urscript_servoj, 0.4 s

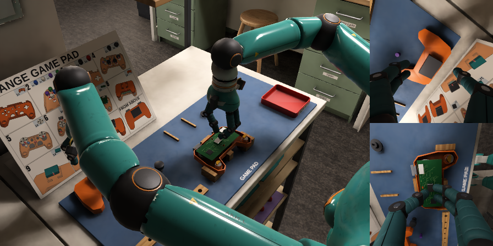R joints 124 52 -78 96 -76 92 74, 504 -67 94, 0 0 -100, -100 4 0, 7, tips 0 -13 146, 12 11 147, -12 11 146. L joints 124 50 -86 48 -76 94 51, 671 230 101, 0 0 -100, 90 44 0, 87, tips 0 53 145, 12 -50 147, -12 -51 147. Torso joints 380. Base. Camera 147 525 720, 47 -58 -66, -78 -63 0
servoj([2.1666, 0.9115, -1.3545, 1.6795, -1.3252, 1.5992, 1.2865]) # right
rq_move(241) # right
set_thumb([0.000, -0.013, 0.146]) # right
set_index([0.012, 0.011, 0.147]) # right
set_middle([-0.012, 0.011, 0.146]) # right
servoj([2.1647, 0.8694, -1.5092, 0.8319, -1.3275, 1.6455, 0.8914]) # left
rq_move(80) # left
set_thumb([0.000, 0.053, 0.145]) # left
set_index([0.012, -0.050, 0.147]) # left
set_middle([-0.012, -0.051, 0.147]) # left
set_torso([0.380])
set_base([0.000, 0.000, 0.0000])

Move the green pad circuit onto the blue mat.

servoj([2.1408, 0.9033, -1.3647, 1.6960, -1.3503, 1.5724, 1.2928]) # right
set_thumb([0.000, -0.012, 0.145]) # right
rq_move(137) # left
set_thumb([0.000, 0.037, 0.145]) # left
set_index([0.012, -0.037, 0.147]) # left
set_middle([-0.012, -0.037, 0.147]) # left
set_base([0.000, 0.000, -0.0004])
